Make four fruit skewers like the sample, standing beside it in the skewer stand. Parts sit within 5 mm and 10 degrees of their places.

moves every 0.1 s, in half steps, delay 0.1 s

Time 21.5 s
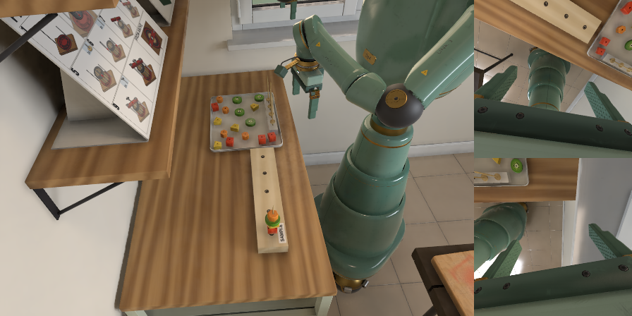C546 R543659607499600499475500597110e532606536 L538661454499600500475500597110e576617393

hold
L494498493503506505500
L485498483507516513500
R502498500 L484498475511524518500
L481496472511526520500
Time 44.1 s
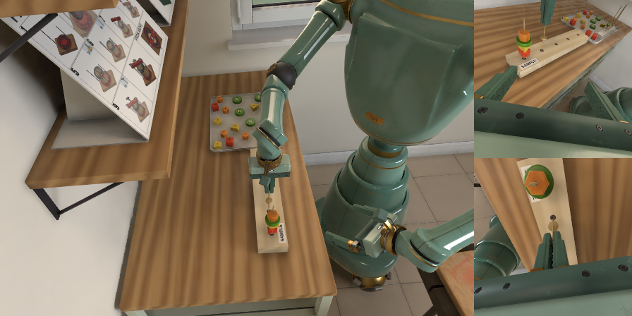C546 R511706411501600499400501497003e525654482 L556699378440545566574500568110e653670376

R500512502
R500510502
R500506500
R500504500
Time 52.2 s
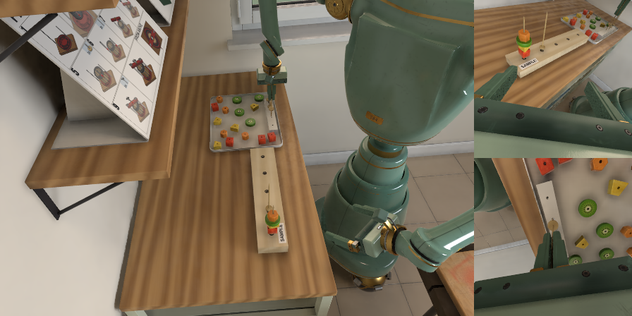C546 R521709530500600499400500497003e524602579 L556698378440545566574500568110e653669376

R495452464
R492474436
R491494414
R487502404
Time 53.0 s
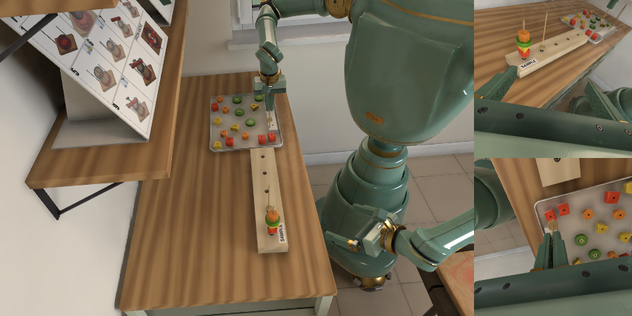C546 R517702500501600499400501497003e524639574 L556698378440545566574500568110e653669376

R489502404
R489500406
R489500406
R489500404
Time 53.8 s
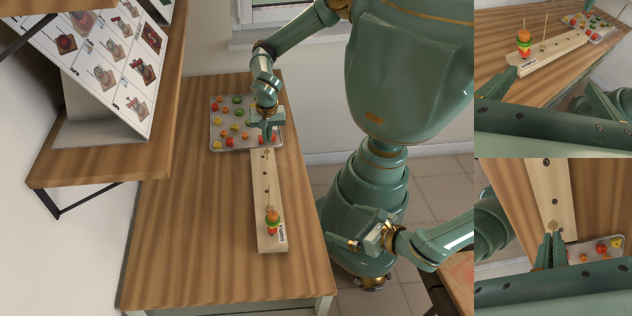C546 R512702458501600500400501497003e515660531 L556699378440545566574500568110e653669376

R490502408
R491512416
R495522429
R497524447
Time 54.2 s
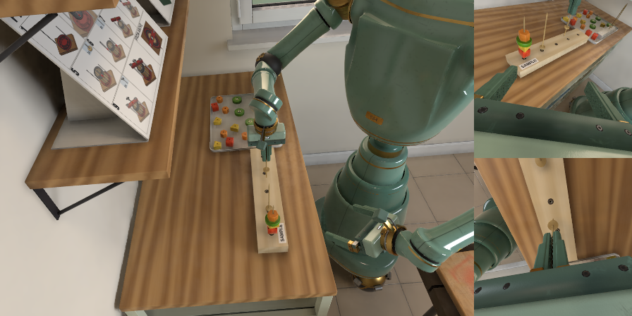C546 R510703439501600500400501497003e517661511 L556699378440545566574500568110e653669376

R498522459
R501514477
hold
hold
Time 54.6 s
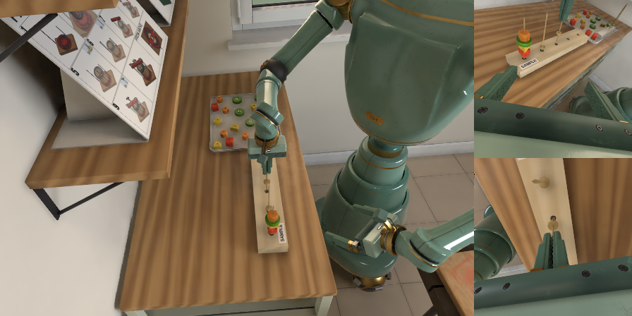C546 R510707431500600499400500497003e520662502 L556699378440545566574500568110e653669376

hold
hold
hold
R500502502
R501506504
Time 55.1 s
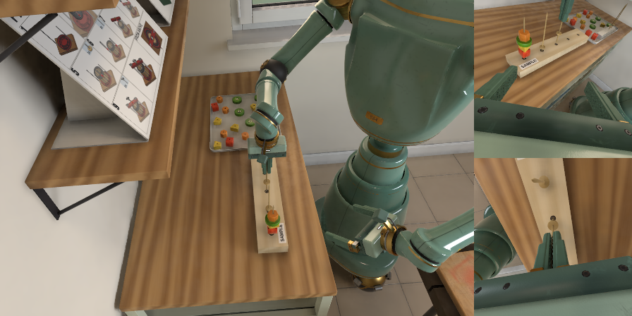C546 R510707431500600499400500497003e520663502 L556699378440545566574500568110e653669376

R501510504
R500510502
R500508502
R502508501
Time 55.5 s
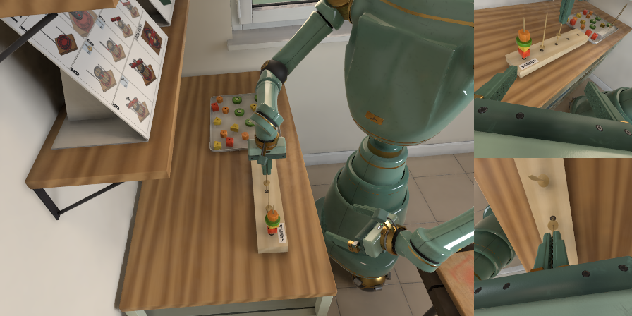C546 R510709432501600499400501497003e521663503 L556699378440545566574500568110e653669376

R500510502
R500510500
R500508500
R500510502
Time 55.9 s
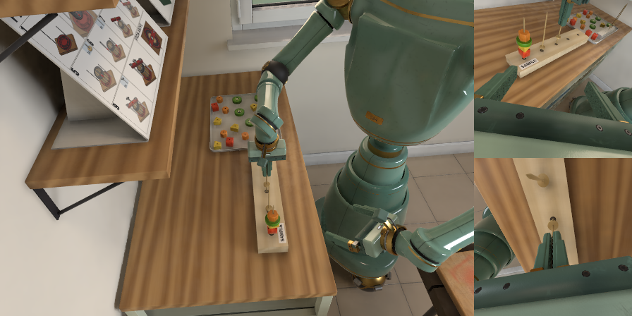C546 R510711432501600499400501497003e521664503 L556699378440545566574500568110e653669376

R500510502
R500508500
R500508500
R502508500
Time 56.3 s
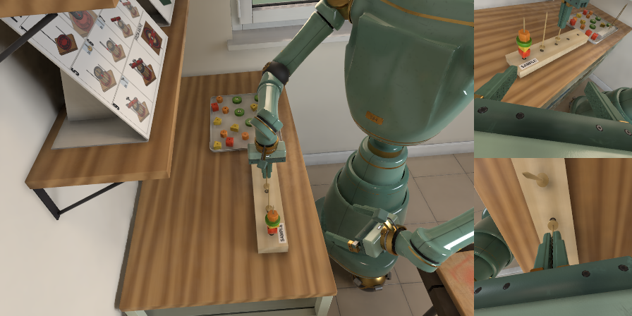C546 R510714432501600499400501497003e522665503 L556699378440545566574500568110e653669376

R502508500
R500506500
hold
R500502502
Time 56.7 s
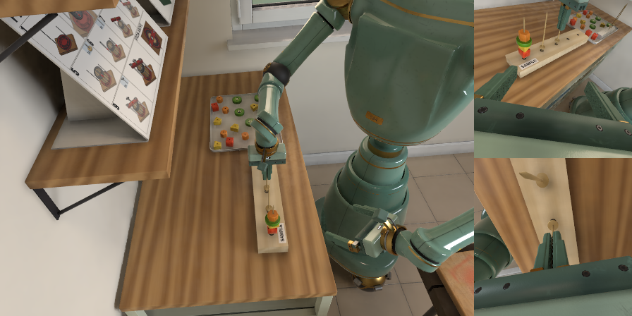C546 R510715432501600499400501497003e523666503 L556699378440545566574500568110e653669376

R502504501
R502504501
R502504500
R500504500e507508496
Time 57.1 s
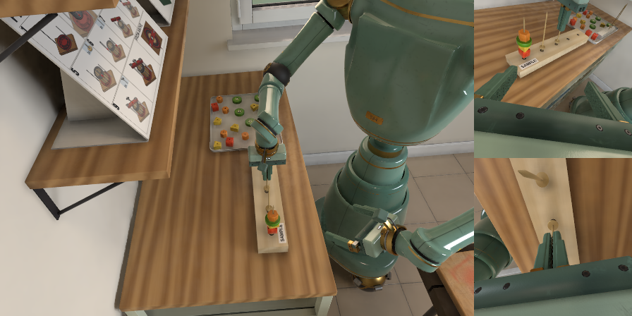C546 R510716432500600499400500497003e523666503 L556699378440545566574500568110e653669376

R500504500
hold
R500500500
hold
hold
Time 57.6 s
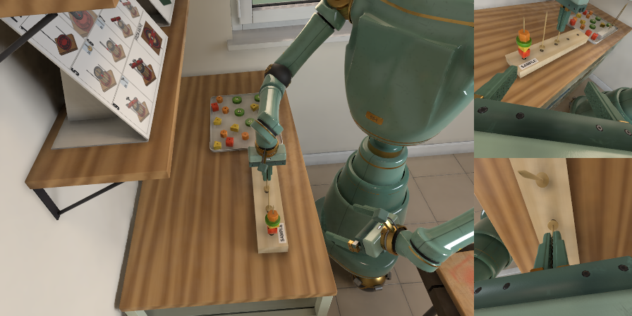C546 R510716432500600499400500497003e524667503 L556698378440545566574500568110e653670376

hold
hold
hold
R500500502500500500529
hold
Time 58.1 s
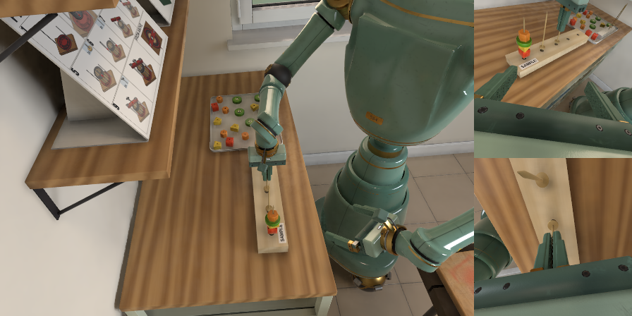C546 R510716432501600499400501497004e524667503 L556699378440545566574500568110e653670376

hold
hold
R499492506
R500484518
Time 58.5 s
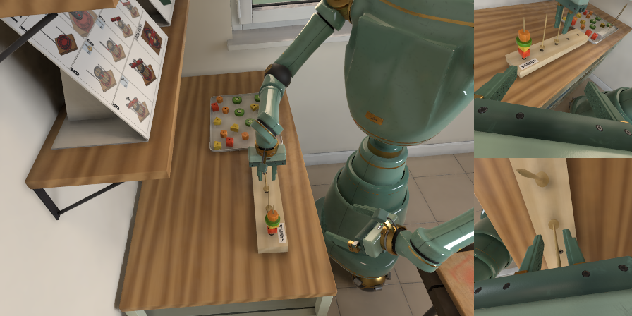C546 R510716432501600499400501497032e524667503 L556699378440545566574500568110e653670376

R500474535
R498466550
R501466564
R505474577
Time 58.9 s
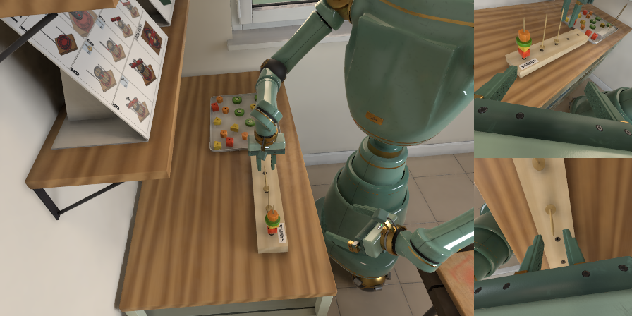C546 R510710440500600499400500497032e521666510 L556698378440545566574500568110e653670376

R509484586
R512494590
R514502591
R512506592
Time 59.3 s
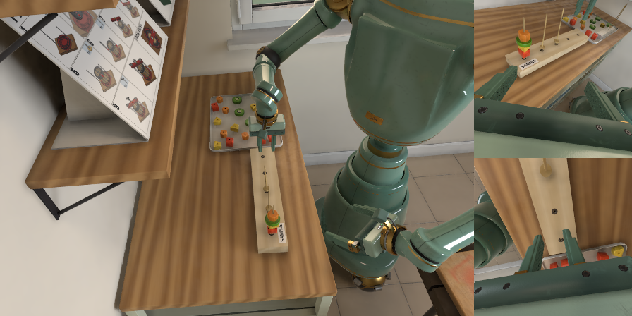C546 R512708458500600499400500497032e518664527 L556698378440545566574500568110e653670376

R512506592
R513502596e517480595
R514500598
R513500596
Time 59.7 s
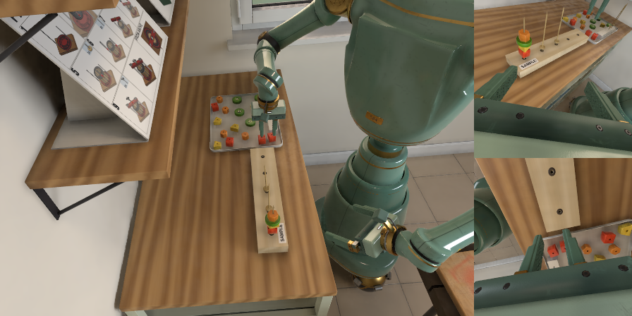C546 R514708478500600499400500497032e520661548 L556699378440545566574500568110e653670376

R512500592
R513500587
R513500587
R513500587
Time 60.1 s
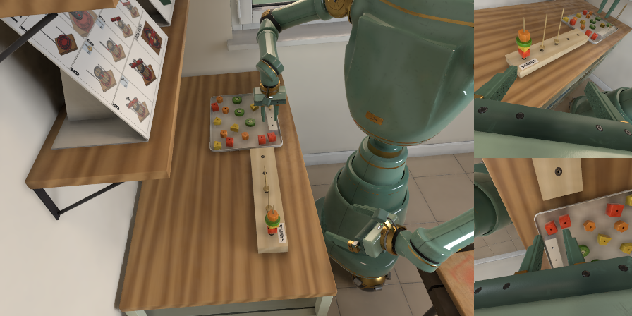C546 R517708498500600499400500497032e524649568 L556698378440545566574500568110e653670376

R514500591
R512502592
R512504590
R511504588
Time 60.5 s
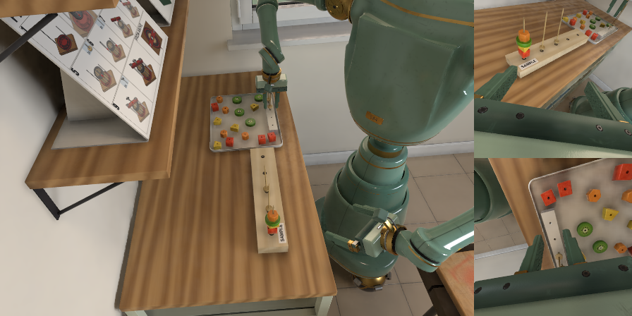C546 R520709518500600499400500497032e524622580 L556698378440545566574500568110e653670376

R509506580
R505514569
R502522557500500500500
R499526546
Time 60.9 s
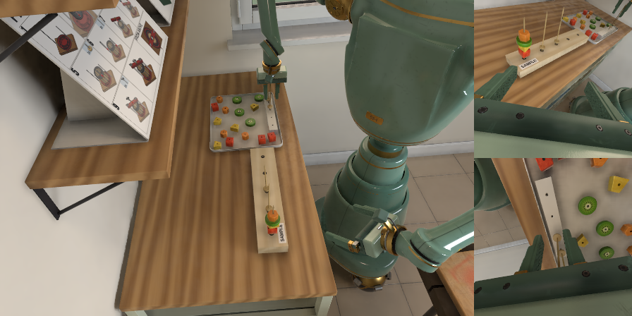C546 R521712534500600499400500497032e521598575 L556698378440545566574500568110e653670376

R496526540
R497524538
R500516527
R501508512
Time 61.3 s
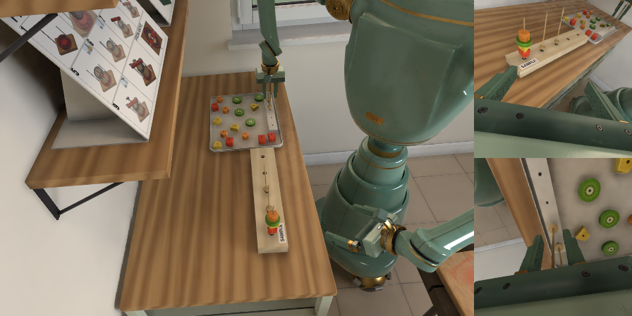C546 R520717542500600499400500496032e521598576 L556698378440545566574500568110e653670376

hold
hold
R500498500500500500468
hold
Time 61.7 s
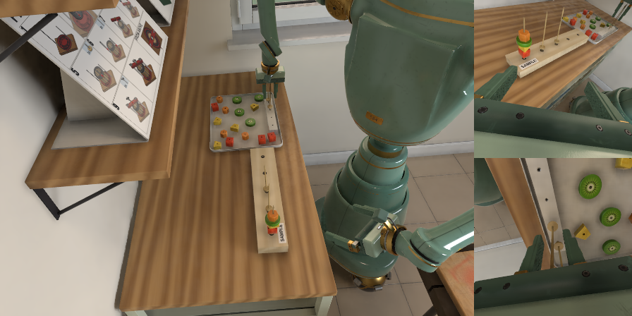C546 R520718543500600499400500497028e521598576 L556699378440545566574500568110e653670376

hold
hold
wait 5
Re509506512
Re515510519
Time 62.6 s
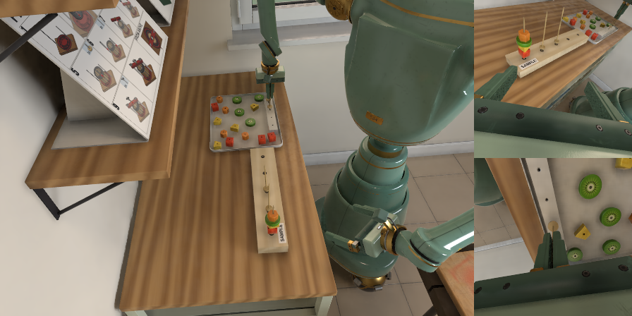C546 R521718543501600499400500497003e521598576 L556698378440545566574500568110e653670376

Re517512518
hold
R500490500e510496508
R500474500
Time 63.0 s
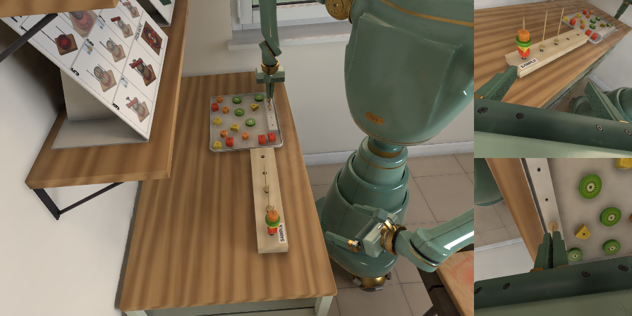C546 R521718543500600499400500497003e524600579 L556699378440545566574500568110e653670376

R500458502
R502450501
R501446494
R496446483
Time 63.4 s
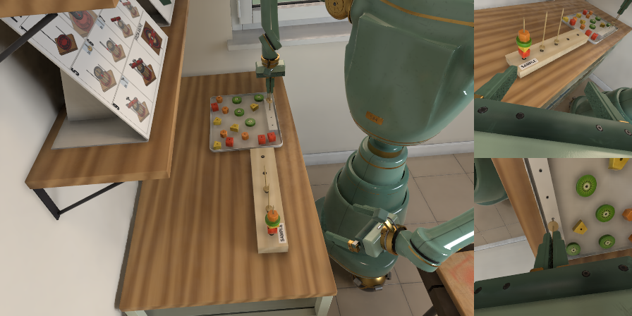C546 R521710543500600499400500496003e526592579 L556698378440545566574500568110e653670376

R492460461
R490480433
R487492415
R486496409
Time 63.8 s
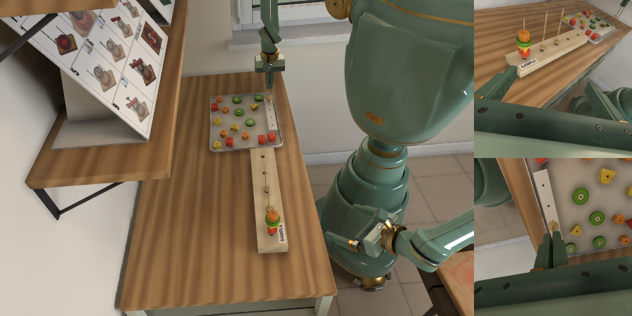C546 R519701534500600500400500496003e526588576 L556698378440545566574500568110e653670376

R489498406
R490500408
R489502412e508690498
R487502413
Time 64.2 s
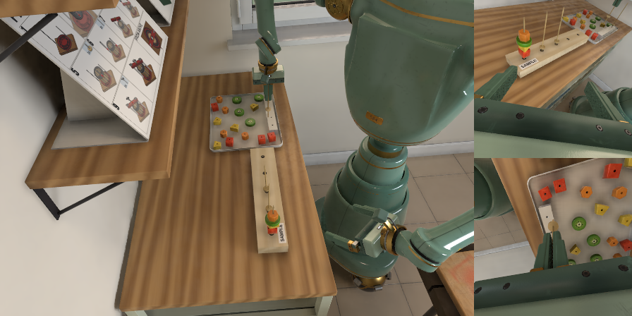C546 R517701514501600499400501497003e522613579 L556699378440545566574500568110e653670376

R487502406
R488502408
R486500409
R488500410
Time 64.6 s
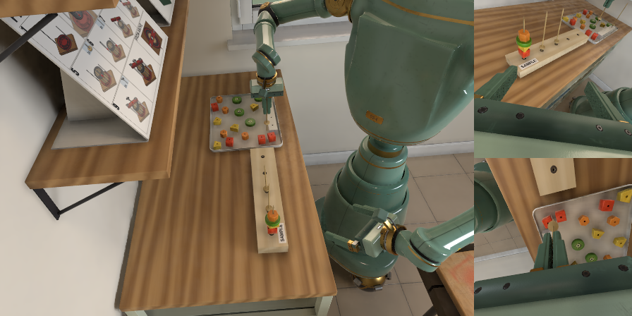C546 R514701495501600499400501497003e521646567 L556699378440545566574500568110e652669376

R489500414
R489500414
R489500412
R489502412e490528410
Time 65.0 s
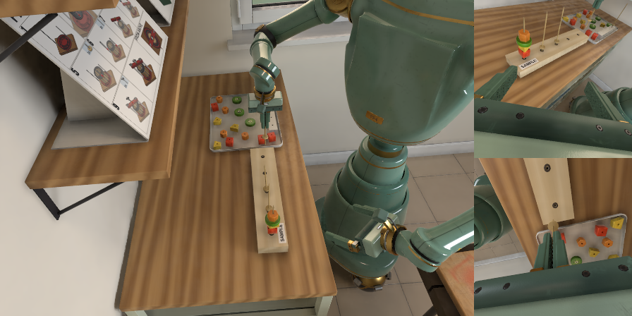C546 R511701476501600500400501497003e516656547 L556698378440545566574500568110e652669376

R492508419
R495518431
R499522445
R500522457
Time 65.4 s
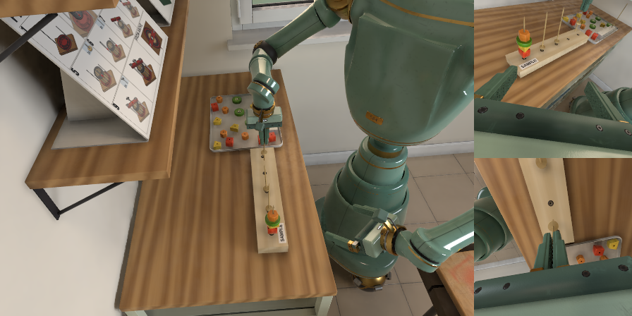C546 R510703458501600500400501496003e515661529 L556699378440545566574500568110e653669376

R500516473
R500508492
hold
hold
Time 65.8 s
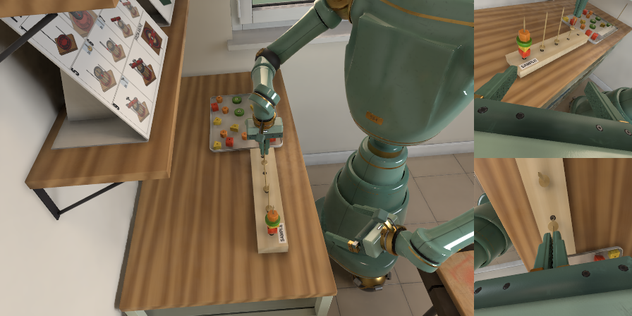C546 R510707452500600500400500496003e517663523 L556699378440545566574500568110e653669376

hold
hold
hold
R502504500
R502508500
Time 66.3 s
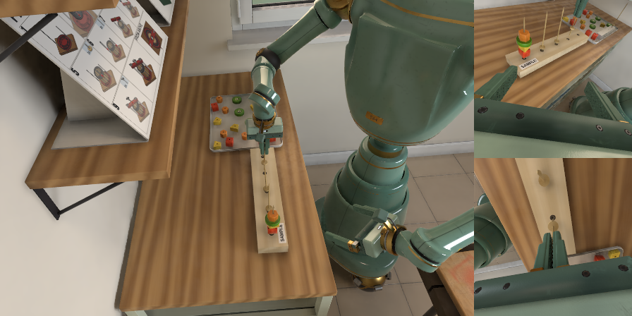C546 R510707452500600499400500497003e517663523 L556699378440545566574500568110e653669376

R502510501
R502510501
R502510500
R502510500
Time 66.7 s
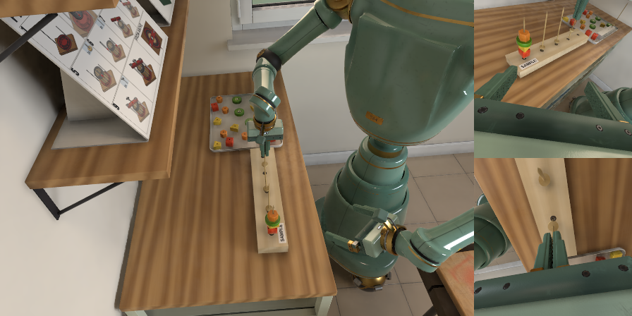C546 R510709452500600499400500497003e518664523 L556698378440545566574500568110e653669376

R500508500
R500508500
R500508500
R500510500
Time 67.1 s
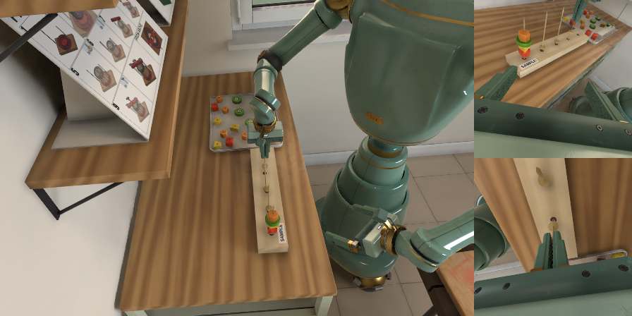C546 R510711452500600499400500497003e519665523 L556699378440545566574500568110e653669376

R500510500
R500508500
R500508500
R500508500
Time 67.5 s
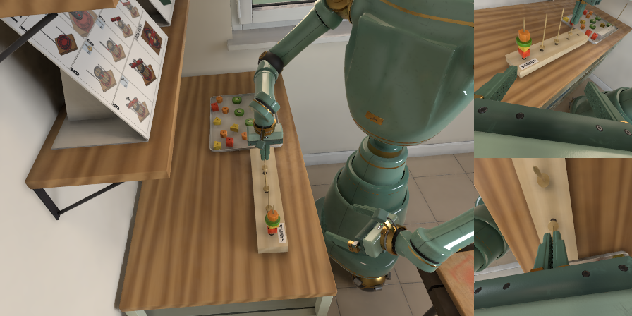C546 R510714452500600499400500497003e520666523 L556699378440545566574500568110e653669376

R500508502e508510500
R500506502
R500506502
R500504500
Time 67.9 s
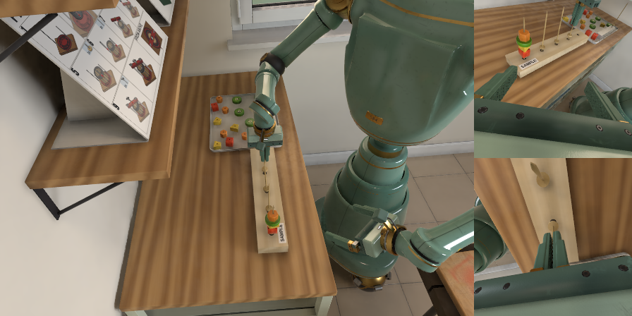C546 R510715452500600499400500496003e521668523 L556699378440545566574500568110e653670376

R502504500
R502504500
R500504500
hold
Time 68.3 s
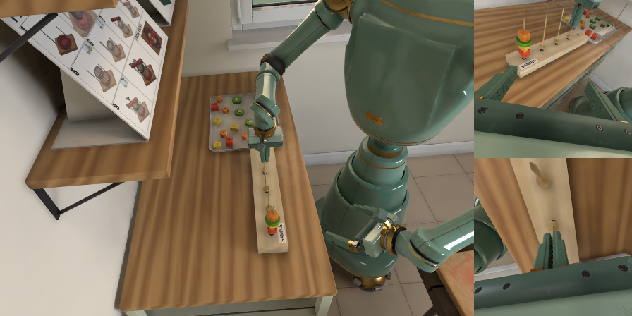C546 R510716452500600499400500497003e521668523 L556698378440545566574500568110e653670376

R500502500
R502504501
R500500500
hold
